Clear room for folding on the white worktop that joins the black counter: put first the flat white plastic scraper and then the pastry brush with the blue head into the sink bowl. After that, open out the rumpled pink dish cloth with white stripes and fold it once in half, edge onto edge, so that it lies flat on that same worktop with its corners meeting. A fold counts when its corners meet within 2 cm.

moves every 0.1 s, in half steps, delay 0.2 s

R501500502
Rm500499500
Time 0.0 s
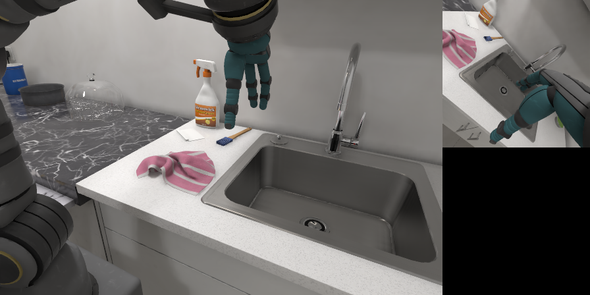C526 R509528334500600500545500589081t513490603i518589604m503590605e428509320

Ri498500500m500484499
Ri496500500m500463488
Ri496500500m501453468
Ri497500500m502465463
hold
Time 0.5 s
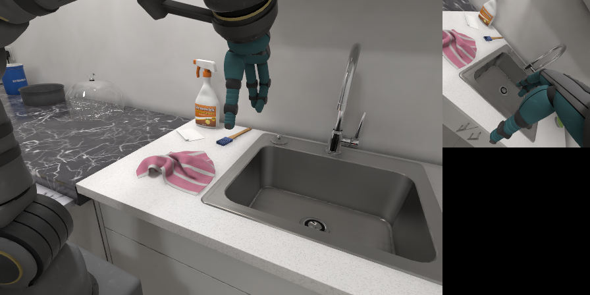C526 R509528334500600500545500589073t513490603i515589604m503562599e428509320

hold
Rm500499494
Rm500500496
R501502511t500506501i500495501m500500497
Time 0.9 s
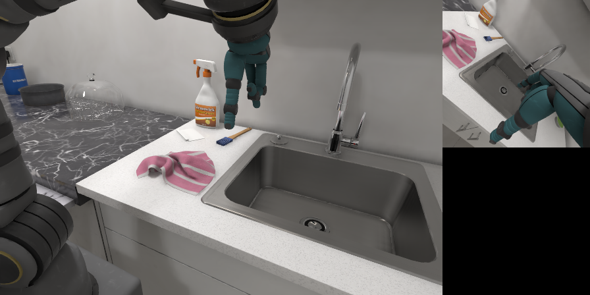C526 R509528334500600500545500589061t513490603i513589604m505536566e428509320

R501508527500502500500t500509500i500490498
R500518555501506502500t500512495i500487493
R496526582502508504500t500513488i500487486
R495534605502510504500t500511487i500489489
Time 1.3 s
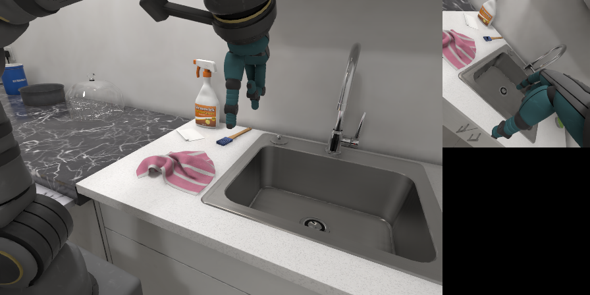C526 R509529336500600500546500589049t513497604i513580604m505536563e428509320

R494538619502510504500t500511491i500490494
R495540625501512502500t500506498i499501500
R496542627504512503500t500505499i501495499m500500499
R494542628504512503500i500497499
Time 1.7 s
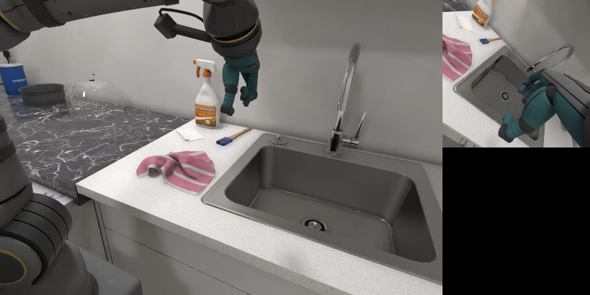C526 R508535354498600501551500586027t513512591i513565592m505536563e424509321

R494542628504512503500t500503498i501495498
R494542628504512503500t501510497i502491497m500500498
R493542626504512503500t500501500i500500501m500500501
R488544626504512503500t501504499i501495499m500500499
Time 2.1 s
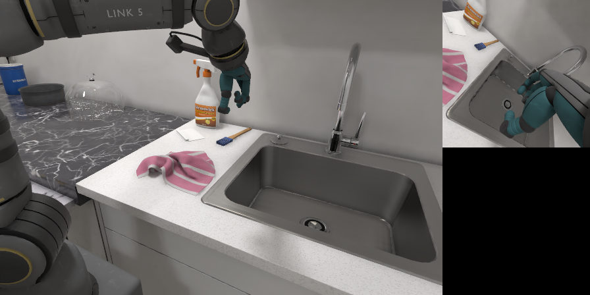C526 R507543379496600503558500581018t513518590i514560590m505536561e426509322

R484544627504512503500t500497501i499504502m500500501
R479544625504514503500
R473544623504514503500
R467544620504514503500
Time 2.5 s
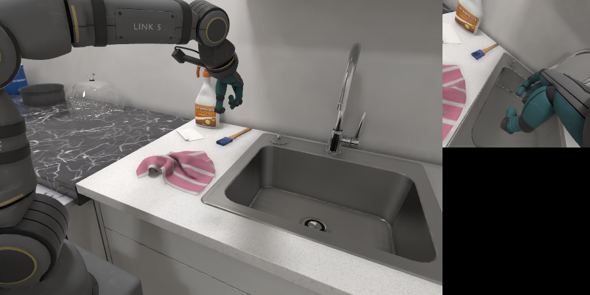C526 R505550398494600504563501578016t514519590i514560591m505536562e432509325

R460546619504514503500
R454546618505514502500
R449548616505516502500
R444548612505516502500
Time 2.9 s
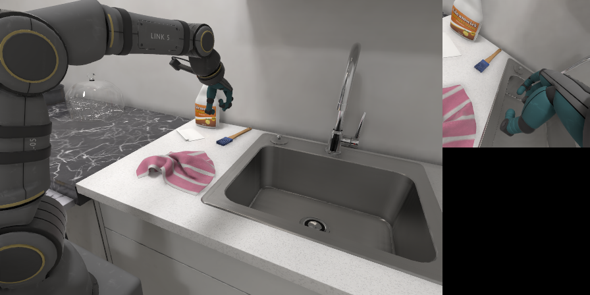C526 R499558419493600506570501572019t513517590i514562592m505536562e440511330

R440548609504516503500
R437548606504514503500
R436548605504516503500e517538579
R436548605504516500500e510546583
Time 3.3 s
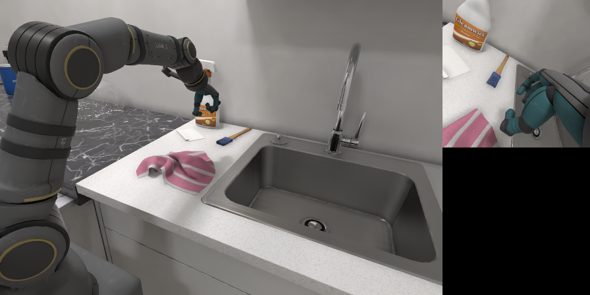C526 R489566438492599509576501565019t513517590i514562592m505536562e446514340

R436548605504516500500
R436548605505514502500
R436548605504514503500
R438544601504514503500
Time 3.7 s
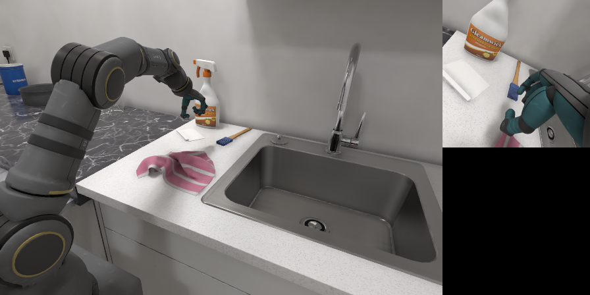C526 R478575457492599511582500558019t513517590i514562592m505536562e449522355

R444542594504514503500
R454534575504510500500
R468524554504508500500
R482512530
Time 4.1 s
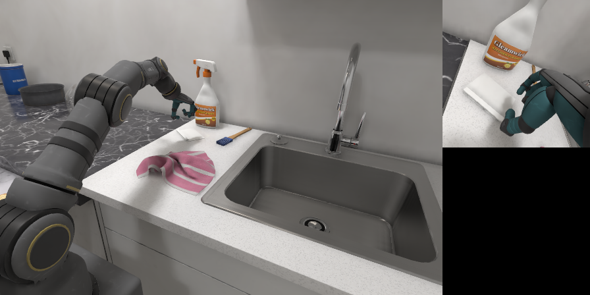C526 R466583476491599514587501550019t513517590i514562592m505536562e443541376

R493506513
hold
hold
R502498499
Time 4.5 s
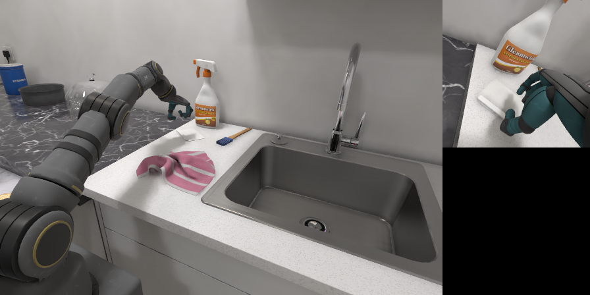C526 R464585480492598515588500548019t513517590i514562592m505536562e440548380

hold
R502508499
R502522499
R502542499
R502558499
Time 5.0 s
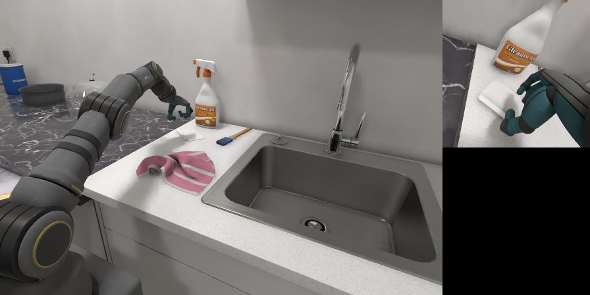C526 R464586480492598515588500548019t513517590i514562592m505536562e440548380

R500562500
R502554499
R502540499
R501530497
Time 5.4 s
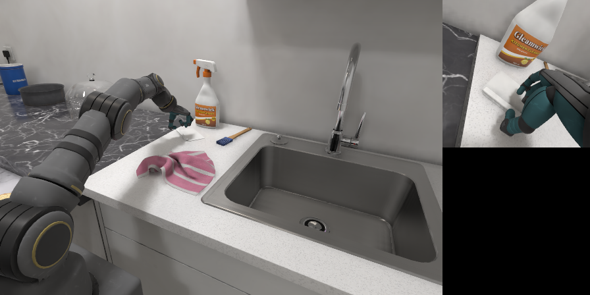C526 R464595480492598515588500548019t513517590i514562592m505536562e441547379

R499524498
R499522498
R502516499
hold
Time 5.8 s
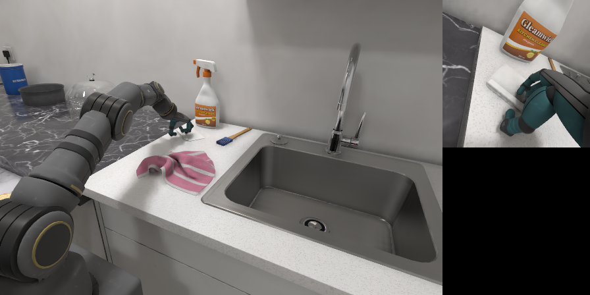C526 R464601480492598515588500548019t513517590i514562592m505536562e442548379

R502504499
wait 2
Rt501503500i500497500
Rt501505500i501495500
hold
Ri500496501
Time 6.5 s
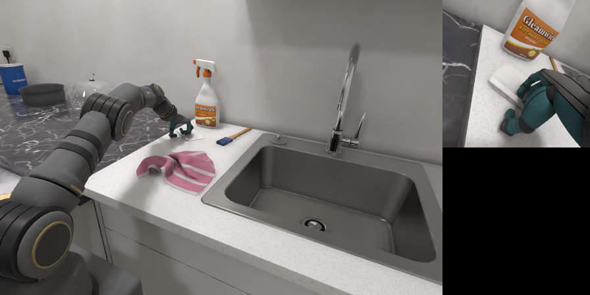C526 R464602480492598516587499548019t514518590i514561591m505536562e442548380

Rt500502500i500496501
Ri500496501
Rt500502500i500496501
Rt500503500i500496501
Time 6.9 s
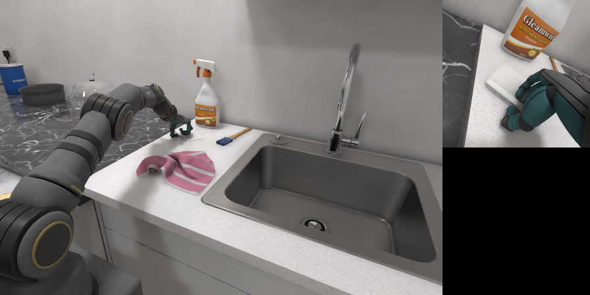C526 R464602480492598516587500548011t514522590i515555591m505536562e442548380

Rt500499500i500496501
Ri501495501
Ri501495500
Ri500495500
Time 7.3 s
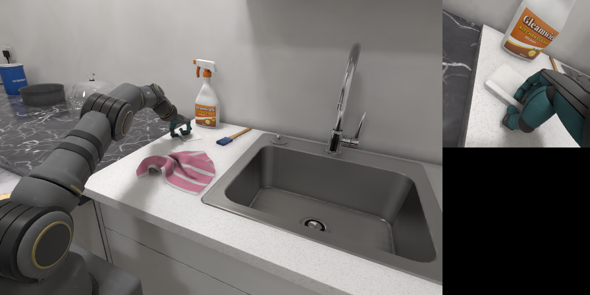C526 R464602480492598516587500548007t514524591i515550591m505536562e442548380

Ri500496500
Rt500504499i500498499
Rt501512495i502493495m500500498
Rt502518492i503488491m500500497
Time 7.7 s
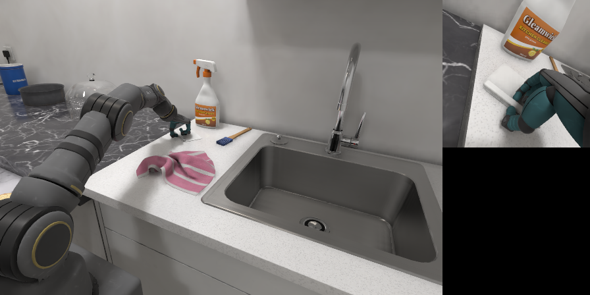C526 R464602480492598516587500548006t514522591i516545591m505536562e442548380

Rt501517491i502485489
Rt502518490i501483488m500500497
hold
Rm500500497
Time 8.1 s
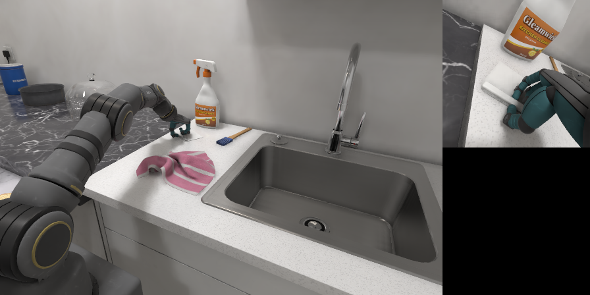C526 R464602480492598516587500548004t514525591i517546592m505536559e442548380

hold
hold
R501492493m500500498
R500480487
R498458476
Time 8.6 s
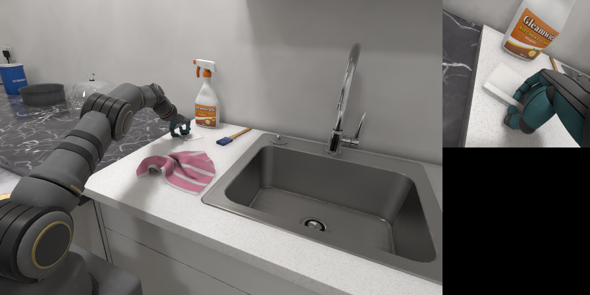C526 R464602480492598516587500549004t513525592i516546592m505536556e442548380

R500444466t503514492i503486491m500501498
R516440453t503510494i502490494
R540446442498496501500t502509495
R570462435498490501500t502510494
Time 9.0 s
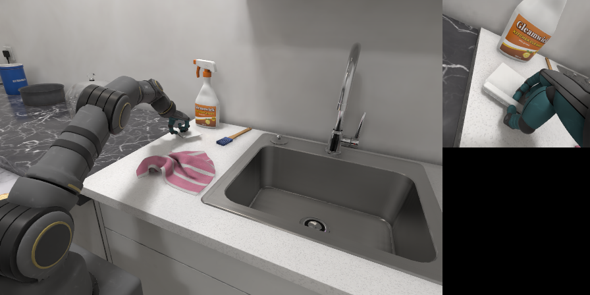C526 R463597477492598516587500548004t514525592i516546592m505537554e442542376

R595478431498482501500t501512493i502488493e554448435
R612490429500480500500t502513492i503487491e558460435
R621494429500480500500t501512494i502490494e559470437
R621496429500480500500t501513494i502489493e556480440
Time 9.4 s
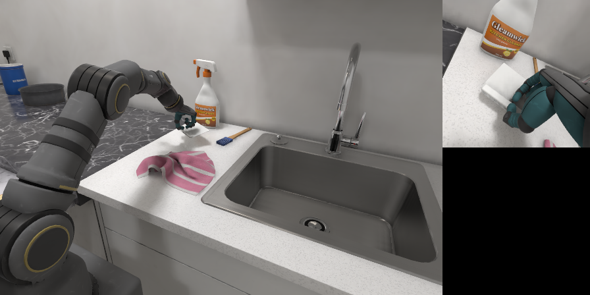C526 R473590466491598515585500553000t515530589i517540589m505537553e447531366

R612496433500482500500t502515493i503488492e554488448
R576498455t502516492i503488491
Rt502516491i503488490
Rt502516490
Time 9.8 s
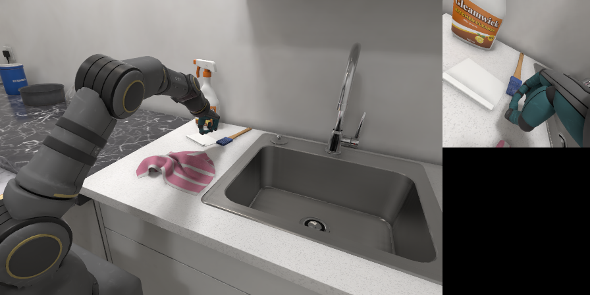C526 R493589454489598514578500563000t515531589i517539590m505537553e457526356

Rt501513493i502490492m500501498
R498500501t501509494i502493494m500500498
R488500511499500498500t501504497i501499497m500500501
R473502521500498496500t499494501i498512501m500499504
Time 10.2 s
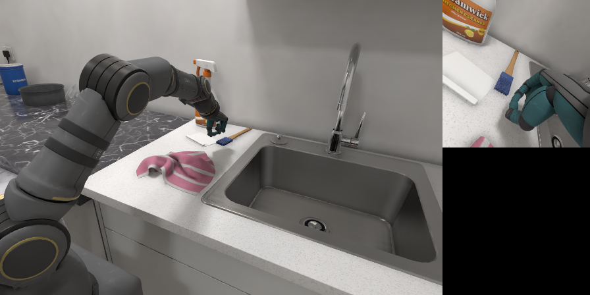C526 R498589451489598513577500564000t515532590i517540590m505538552e459526354

R458506536499498494500t499485501i498518501m500499507
R447508544498498492500t498484502i497520502
R439510551497498490500t499489501m500500505
R437510552499496489500m500500505
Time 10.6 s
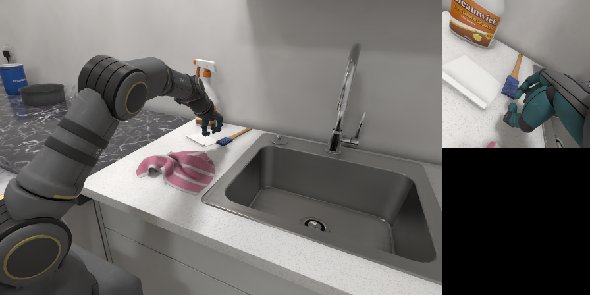C526 R493589455491599513576498565009t514524590i515554591m505537557e457527356

R440512548499496489500t500498500
R446520543500496491500
R461532532499498494500t500500499i500499500
R476544522
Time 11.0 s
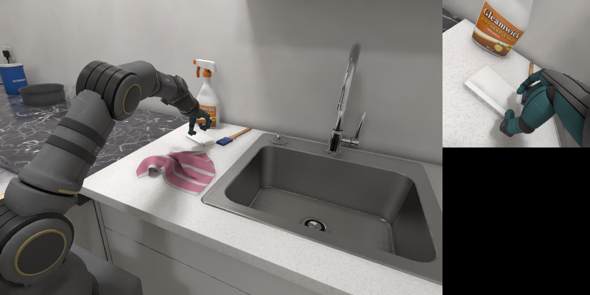C526 R482591464497599511574495567021t514516591i514563592m505536562e452530363

R490544510t500501500
R496536505502500499500
R498530501
R500526500
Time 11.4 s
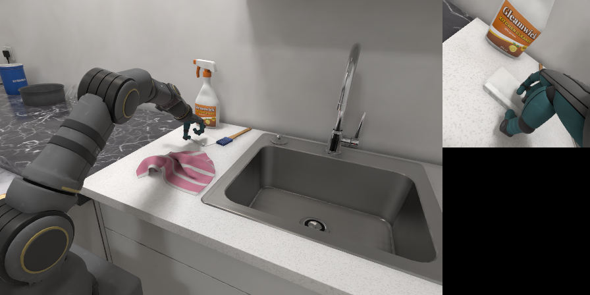C526 R478599468499599511574494567020t514517590i514562592m505537562e450534368

R502516499
hold
hold
R502504499t500501500i500498500
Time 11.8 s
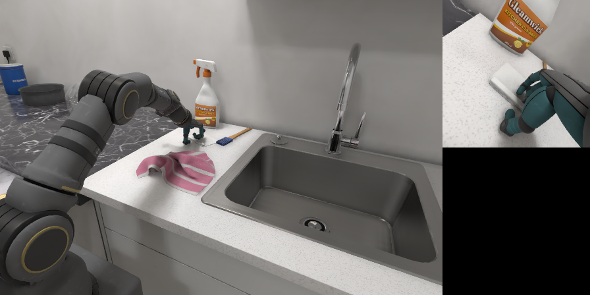C526 R478602468499599511574493567019t514517590i514562592m505537562e449535369

Rt500504500i500495500
Ri500495500
Ri500495500
Rt501503500i501495500
Ri501495500
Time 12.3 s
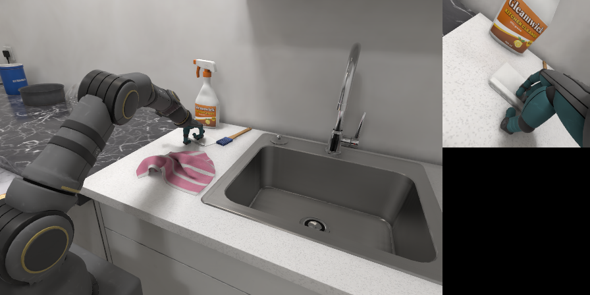C526 R478602468499599511574493567014t514520590i514557591m505537562e449535369

Rt500503500i500495500
Rt500503501i500496501
Ri500496501
Rt500498500i501495500
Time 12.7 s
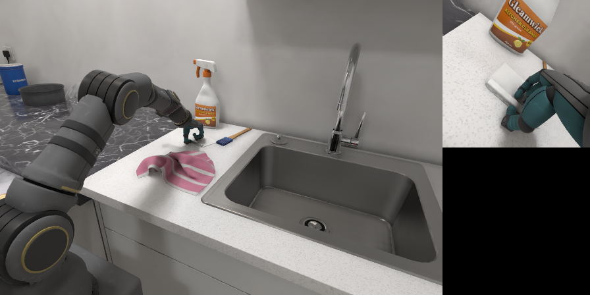C526 R478602468499599512574493567008t514523590i515551591m505537562e449535369

Ri501495500
Ri501495500
Rt500500501i500501500
Rt500507498i500497497m500500499
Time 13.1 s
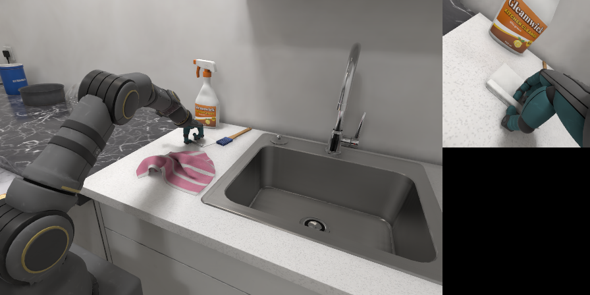C526 R478602468499599512574493567007t514522590i516546591m505537562e449535369

Rt501514495i501491494m500500497
Rt502518492i503486490
Rt502516492i503485490m500500497
Rt502517491i502483489m500500497
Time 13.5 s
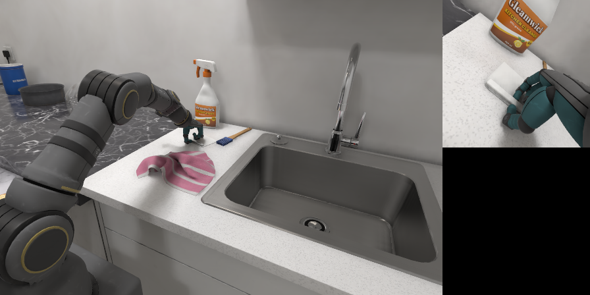C526 R478602468499599511574493567004t515525590i517547591m505537560e449535369

hold
Rm500500497
hold
hold
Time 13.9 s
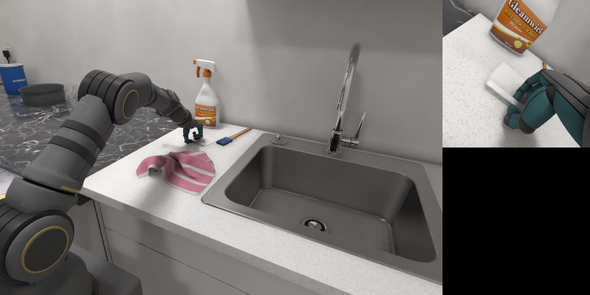C526 R478602468499599512574493567004t514525591i516547592m505537557e449535369

R504492498m500500498
R504478498
R505456497
R511438494t503517489m500501498
R531438481500496500500
